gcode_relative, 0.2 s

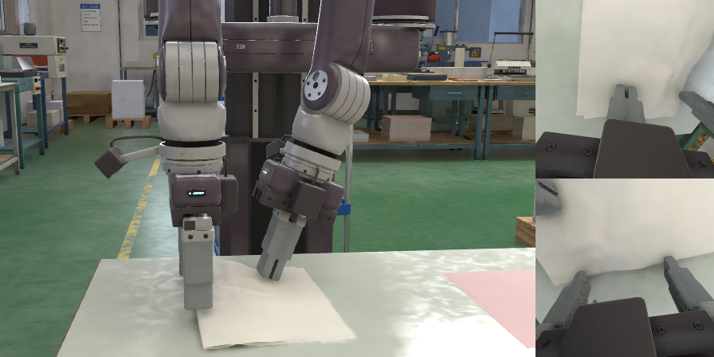R 517 -172 828, 1 0 -100, 100 7 1, 94. L 449 -81 816, 6 -35 -94, 13 -93 35, 2. Camera 1182 -167 1073, -97 11 -20, 11 99 1

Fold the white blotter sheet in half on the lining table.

T1 G91 G1 X-1.1 Y2.6 Z-15.5
T2 G91 G1 X0.0 Y0.0 Z0.0 A0.0 B0.0 C0.0 S6.5
